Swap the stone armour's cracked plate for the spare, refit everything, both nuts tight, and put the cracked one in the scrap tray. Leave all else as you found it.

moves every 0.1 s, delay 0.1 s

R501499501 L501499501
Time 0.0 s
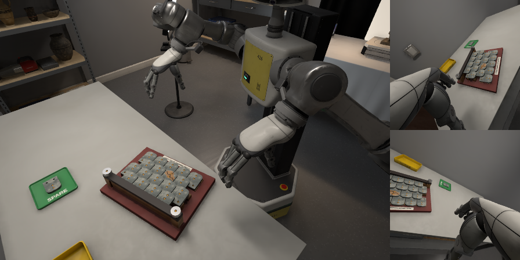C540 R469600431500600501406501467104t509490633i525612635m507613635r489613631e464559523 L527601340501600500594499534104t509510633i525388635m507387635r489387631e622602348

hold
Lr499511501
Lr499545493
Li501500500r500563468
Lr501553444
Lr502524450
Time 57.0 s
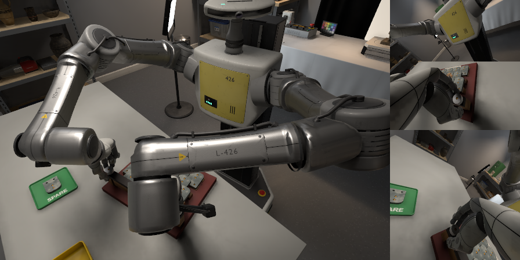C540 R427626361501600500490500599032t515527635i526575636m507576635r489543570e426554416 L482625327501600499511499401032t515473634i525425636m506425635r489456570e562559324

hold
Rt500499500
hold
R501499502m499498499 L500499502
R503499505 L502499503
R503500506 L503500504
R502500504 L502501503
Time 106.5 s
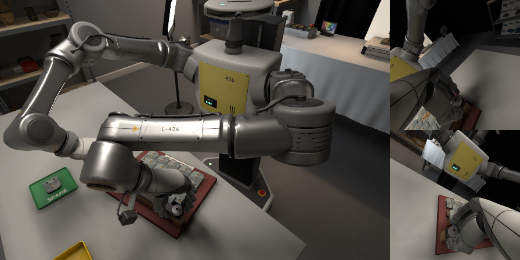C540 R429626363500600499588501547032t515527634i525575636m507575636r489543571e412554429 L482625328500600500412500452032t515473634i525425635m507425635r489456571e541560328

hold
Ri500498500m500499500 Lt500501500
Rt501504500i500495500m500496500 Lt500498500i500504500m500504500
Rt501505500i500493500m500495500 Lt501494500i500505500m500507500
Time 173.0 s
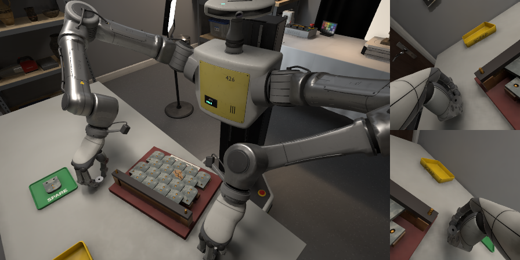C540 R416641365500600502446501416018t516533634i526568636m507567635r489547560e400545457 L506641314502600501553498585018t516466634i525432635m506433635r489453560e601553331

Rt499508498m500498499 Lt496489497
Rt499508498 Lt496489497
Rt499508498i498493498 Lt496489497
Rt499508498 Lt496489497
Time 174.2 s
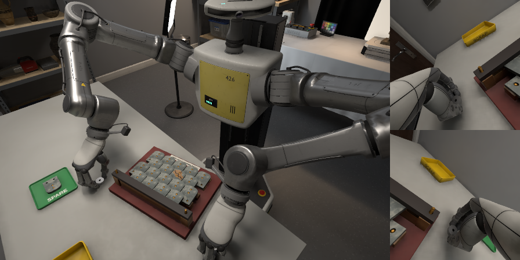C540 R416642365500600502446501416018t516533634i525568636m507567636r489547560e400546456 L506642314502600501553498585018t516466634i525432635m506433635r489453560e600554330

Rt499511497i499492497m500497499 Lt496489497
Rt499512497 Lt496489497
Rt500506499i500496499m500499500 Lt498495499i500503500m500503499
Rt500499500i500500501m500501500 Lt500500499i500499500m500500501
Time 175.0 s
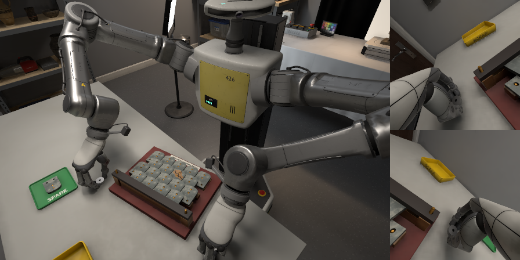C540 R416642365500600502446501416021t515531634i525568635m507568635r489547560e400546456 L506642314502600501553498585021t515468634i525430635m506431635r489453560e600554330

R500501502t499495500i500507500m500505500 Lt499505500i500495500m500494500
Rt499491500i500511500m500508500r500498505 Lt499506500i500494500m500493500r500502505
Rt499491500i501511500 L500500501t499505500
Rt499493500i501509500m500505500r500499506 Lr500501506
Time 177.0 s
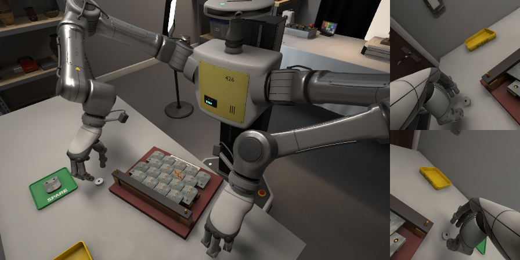C540 R418626364500600502446501416035t514525634i526576635m507576635r489544571e403538461 L512627315501600501557499582035t514475634i526424635m507423635r489456571e614550338

R535474488 L524477502500506500500
R545483482 L523481500500506499500
R548491479e525488464 L524483498500506499500
R545498478e526491463 L524483499500506500500
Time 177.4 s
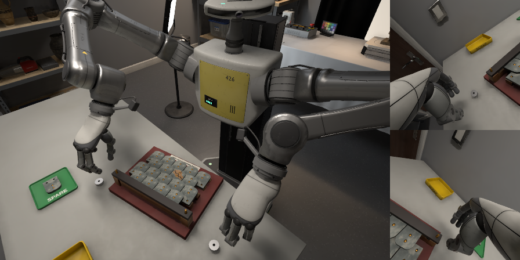C540 R433617359500600502446501416035t514525634i526576635m507576635r489544571e411532452 L522618315502600500564499577035t514475634i526424635m507423635r489456571e627554346

R543500479 L524482500500506500500
R542501479 L518486501500505499500
R542500479 L509493502500503499500
R537503481 L501497501
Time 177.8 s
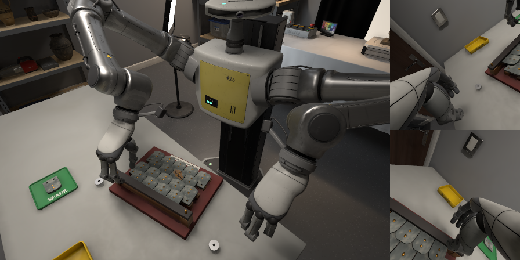C540 R451617350499600502446502416035t514525634i526576635m507576635r489544571e422531437 L530613314502600500570499572035t514475634i526424635m507423635r489456571e635558351

R530508486
R519509492e516503482
R508505498
R502500501
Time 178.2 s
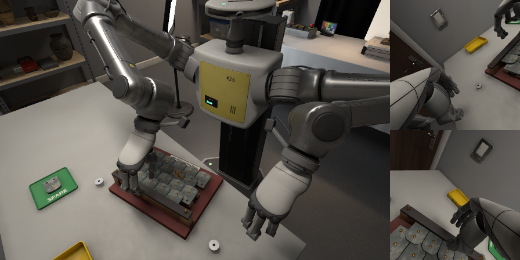C540 R462620344499600502446502416035t514525634i526576635m507576635r489544571e429531430 L530613314502600500570498572035t514475634i526424635m507423635r489456571e635558351

hold
hold
R499506502499499500500
R499513503
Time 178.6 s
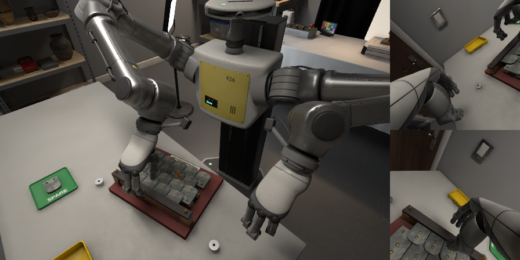C540 R462620344500600502446501416035t514525634i526576635m507576635r489544571e429532430 L530612314502600500570498572035t514475634i526424635m507423635r489456571e635558351

R499516503
R500515503
R500511503
R501507502
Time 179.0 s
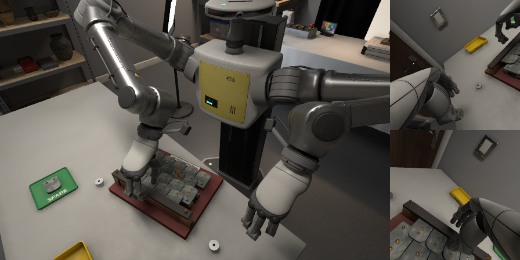C540 R462627345500600501447501415035t514525634i526576635m507576635r489544571e428534428 L530613314502600500570498572035t514475634i526424635m507423635r489456571e635558351

R500504501
R500504501
hold
hold
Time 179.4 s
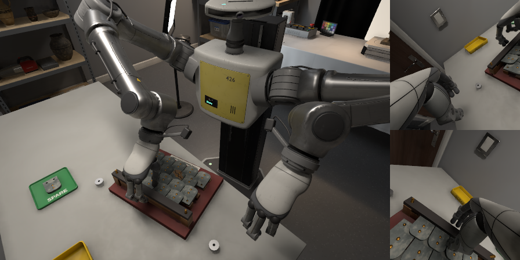C540 R462629345500600501447501415035t514525634i526576635m507576635r489544571e428535427 L530612314502600500570499572035t514475634i526424635m507423635r489456571e635558351

hold
R499502502500500499500t500501500i500499500m500499500
R498503502t500506499i499497499m500497499r500500499
Rt501510498i499495499m500495499r500500497
Rt501513498i499495499m500495499
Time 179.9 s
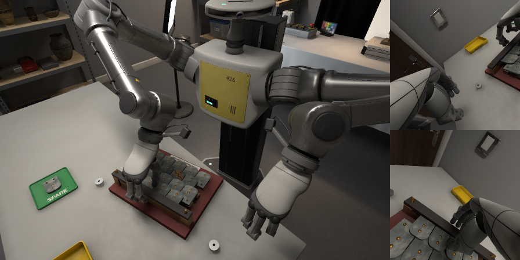C540 R462629345501600502447502415032t515526634i525574635m507575635r489544570e428535428 L530612314502600500570499572035t514475634i526424635m507423635r489456571e635558351

Rt501511498i500496500r500500497
Rt499496501i501503501m500503501r500500503
Rt499494502i501502501m500501501
Ri500502501m500497501
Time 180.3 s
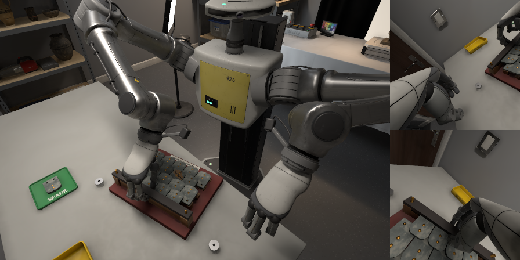C540 R462629345501600502447502415024t516533633i526572635m507573635r489544569e427535428 L530613314502600500570498572035t514475634i526424635m507423635r489456571e635558351

Rr500500501
Rt499495501m500495500
Rt499500500i500497499m500499499
Rt500506499i500494499m500497499r500500498
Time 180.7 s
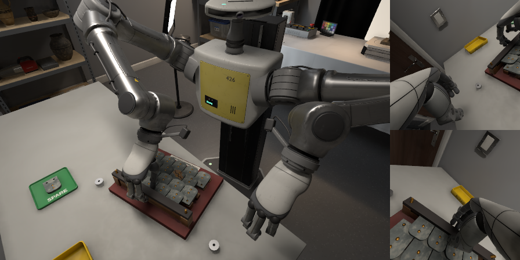C540 R462629345501600501447502415022t516532633i525573636m507569635r489544571e428535428 L530613314502600500570498572035t514475634i526424635m507423635r489456571e635558351

Rt501513497i499492498m499494497r500500497
Rt501514496i499493498m499493497r500500497
Rt501514496i499493498m499491497r500500497
Rt501513496r500500497
Rt500513496m500492497r500500497
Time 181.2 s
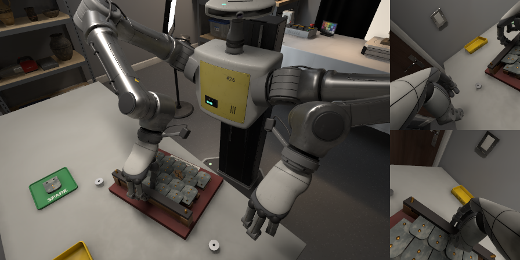C540 R462629345501600502447502415018t516535633i525569635m506568635r489544567e427535428 L530612314502600500570498572035t514475634i526424635m507423635r489456571e635558351

Rt500513497r500500497
Rt500513497r500501497
Rt500513496r500501497
R499501501499500501500t500513496r500501497
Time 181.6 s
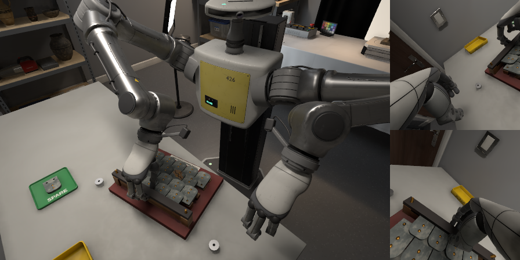C540 R462629345501600502447502415017t516535633i525569635m507568635r489544563e427535428 L530612314502600500570498572035t514475634i526424635m507423635r489456571e635558351

R499500501t500513496
R499499501t500513496r500501498
R500498501500500501500t500514496m500492497
R500496502t500514496r500501499
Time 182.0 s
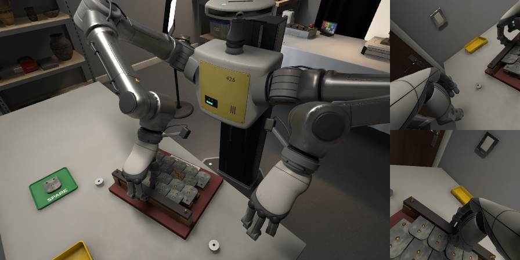C540 R462629345500600501447501415017t516535633i525568635m507568635r489546561e428535428 L530613314502600500570498572035t514475634i526424635m507423635r489456571e635558351

R500496502t500514496
Rt500514496
Rt500514496i499493498
Rt500513496
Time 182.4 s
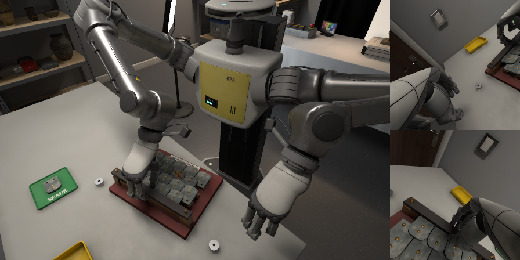C540 R462628345499600501447501415017t516535633i525568635m507568635r489546560e428534428 L530613314502600500570498572035t514475634i526424635m507423635r489456571e635558351

Rt500514496
Rt500514496
R499498502t500514496
R499497502t499514496
R499496502t499514495
R499496501t499514495
Rt499514495
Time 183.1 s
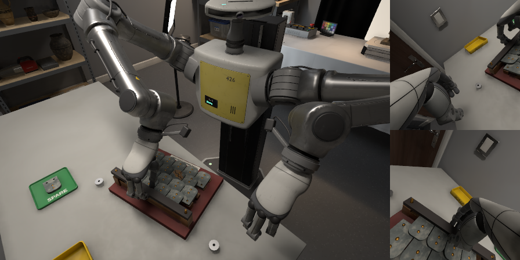C540 R462627345499600501447501415017t516535633i525568635m507568635r489546560e428534428 L530613314502600500570498572035t514475634i526424635m507423635r489456571e635558351

R499497502t499513496
R499496502t499513496
R499496502t499514496
Rt499514496
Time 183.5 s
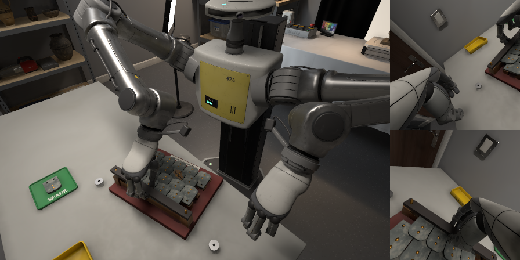C540 R462626345500600501447501415017t516535633i525568635m507568635r489546560e428534429 L530613314502600500570498572035t514475634i526424635m507423635r489456571e635558351

Rt499514496
Rt499514496
Rt499514495
Rt499514495
R499500502499500499500t499514495
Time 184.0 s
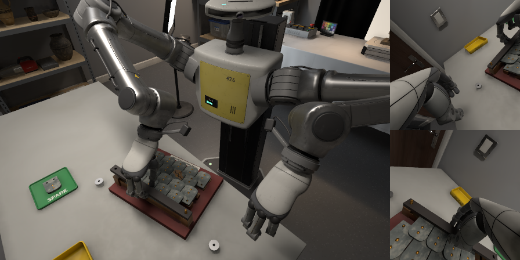C540 R462626345500600501447501415017t516535633i525569635m507568635r489546560e428534429 L530613314502600500570498572035t514475634i526424635m507423635r489456571e635558351

R499501502t499513496
R499502502t499513496
R499503502500501500500t499513496
R499503502t499514496
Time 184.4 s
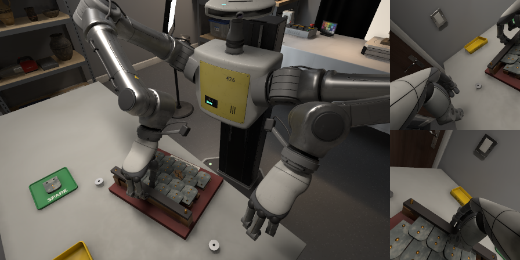C540 R462627345500600501447501415017t516535633i525568635m507568635r489546560e428534428 L530613314502600500570498572035t514475634i526424635m507423635r489456571e635558351

R499502501t499514496
R500502502t499514495
R500502502t499514495
Rt499514495
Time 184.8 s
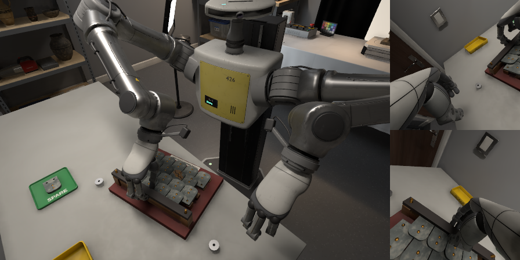C540 R462629345500600501446501416017t516535633i525568635m507568635r489546560e428535428 L530613314502600500570498572035t514475634i526424635m507423635r489456571e635558351

Rt498514496
Rt498514496
Rt498514496i500494498
Rt499510497i500495499m499494498
Rt500503499i500498499m500498499
Rt500499500i499500500m500501500
Ri499501500
Rt500499500
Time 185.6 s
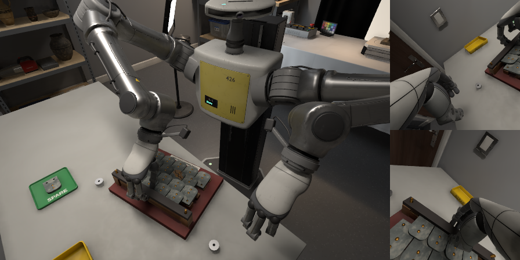C540 R462629345500600501446501416020t516534633i525570635m507570635r489546560e428535428 L530613314502600500570498572035t514475634i526424635m507423635r489456571e635558351

Rt500499500i500501500m500501500
Rt499496500i500503500m500503500
Rt499492501i500506500m500507500r500499503
Rt498490501m500506500r500499506
Rt498490501m500503500r500499507
Rt498491501i501501500r500499506
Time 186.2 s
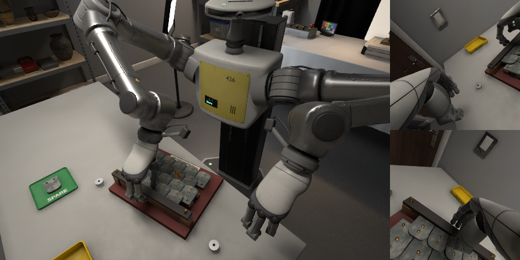C540 R462629345500600501446501416032t515528634i525576635m507577635r489545564e428535428 L530613314502600500570498572035t514475634i526424635m507423635r489456571e635558351

Rr500499505
Rt499495501r500499504
hold
hold
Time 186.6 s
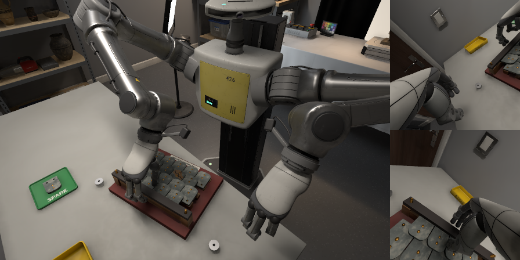C540 R462629345500600501446501416038t514522634i526576635m507576635r489544571e428535428 L530613314502600500570498572035t514475634i526424635m507423635r489456571e635558351

R497491503t500498500 L484502509500497501500
R493483505 L466505516500493502500e468476483
R484482510t500502500 L454506518500492501500
R475488516t501504500e484495521 L451505517500493500500
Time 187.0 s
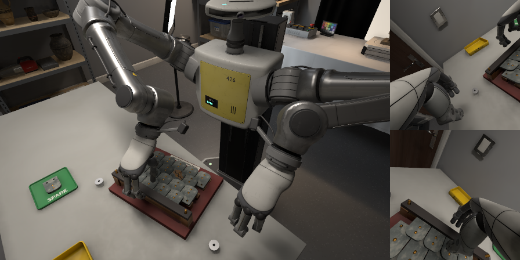C540 R459624346500600501446501416039t514521634i526576635m507576635r489544571e425533432 L519614319501600501564499577035t514475634i526424635m507423635r489456571e624550345

R471492519e482497524 L451505515500493500500
R472494518e482499524 L452505515500493501500
R475497517e483502521 L457505516500494501500
R477500516e484503518 L461504519499496501500
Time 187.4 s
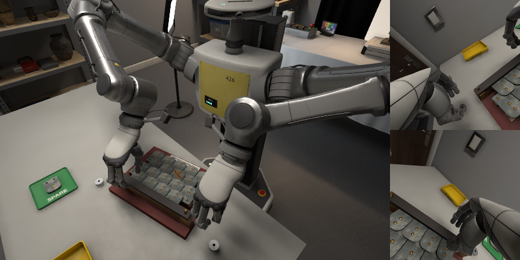C540 R447622353500600500446501416036t514524634i526576635m507576635r489544571e418532442 L499617324501600501556499583035t514475634i526424635m507423635r489456571e600540338

R479503516e485504517 L463504521499496501500
R480505515e486505515 L465505520
R487507511e491506508 L474512515500498500500
R495509505e496506499 L486518509
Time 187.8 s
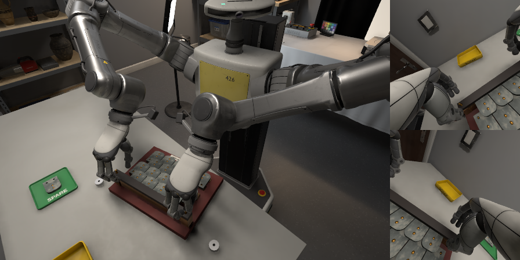C540 R439624359501600500446501416036t514524634i526576635m507576635r489544571e413533448 L485620332501600500553499585035t514475634i526424635m507423635r489456571e581536335

R501506501e499504496 L496514503
Re500502497
hold
hold
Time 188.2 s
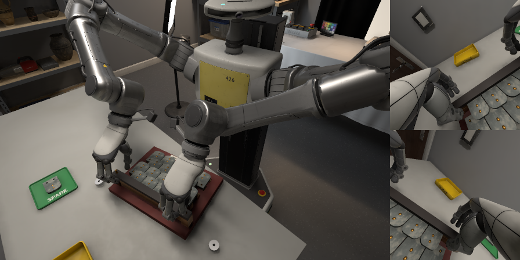C540 R440626359500600501446501416036t514524634i526576635m507576635r489544571e413534448 L484624332500600501552499585035t514475634i526424635m507423635r489456571e578538334

hold
L500500501
R501502500t500503499m500499499 L500503500t500498500m500501500
R502505500501499500500t501508499i499498500m499496499r500500499 L499508500t500493499i500503500m500503499r500500499
